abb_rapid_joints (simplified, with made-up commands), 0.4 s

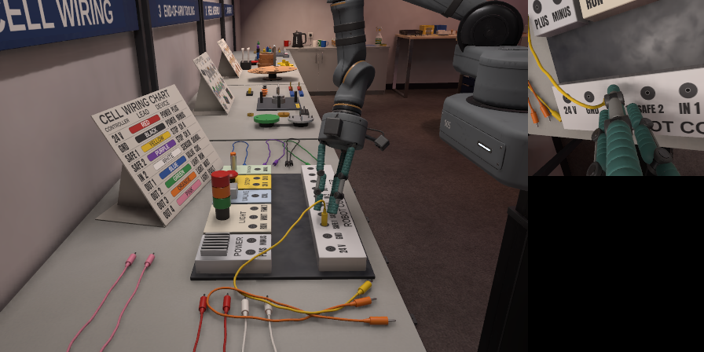R joints 94 -70 54 135 -62 -36 25, 344 -131 75, 22 43 -88, 51 -82 -27, 28. Torso joints 851. Base. Camera 474 678 475, 1 -93 -37, -100 0 -2
MoveAbsJ [94.1,-70.2,53.9,135.1,-61.7,-35.6,25.0], v10, fine, tool0;
g_MoveTo 27.8;
Set_torso [851.1];
Set_base [0.0,0.0,0.0];

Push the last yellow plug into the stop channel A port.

MoveAbsJ [97.2,-73.9,38.8,143.1,-63.4,-32.4,25.6], v200, fine, tool0;
Set_base [0.0,-0.2,0.0];
